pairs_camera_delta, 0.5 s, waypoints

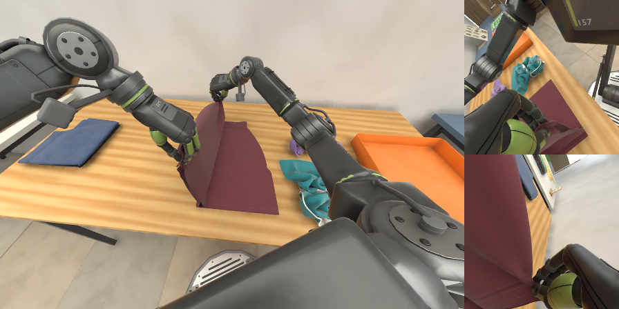R -60 -252 702, -10 23 97, -98 -18 -6, 0, tips 18 44 124, 21 58 127, 4 52 125, -12 47 122, -27 49 109. L -122 6 359, -12 62 78, -99 -16 -3, 0, tips 18 -47 120, 20 -61 126, 3 -57 125, -12 -52 122, -27 -54 110. Base. Head -22 50. Camera 529, 0 -64 -77

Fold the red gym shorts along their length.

R: position x=-10 y=-3 z=-2 rotation rx=+0.1 ry=+0.0 rz=+0.0 thumb thumb_x=-1 thumb_y=+12 thumb_z=-5 index index_x=-1 index_y=-13 index_z=-4 middle middle_x=+0 middle_y=-3 middle_z=-2 ring ring_x=+0 ring_y=+1 ring_z=+0 little little_x=-1 little_y=+1 little_z=+0 | L: position x=-13 y=-6 z=-5 thumb thumb_x=+2 thumb_y=-20 thumb_z=-11 index index_x=-1 index_y=+20 index_z=-8 middle middle_x=+1 middle_y=+8 middle_z=-4 ring ring_x=+0 ring_y=+0 ring_z=-1 little little_x=-1 little_y=-1 little_z=+0 | base forward=+0 left=+0 turn_left=+0.0 | head pan=-0.3 tilt=+0.0
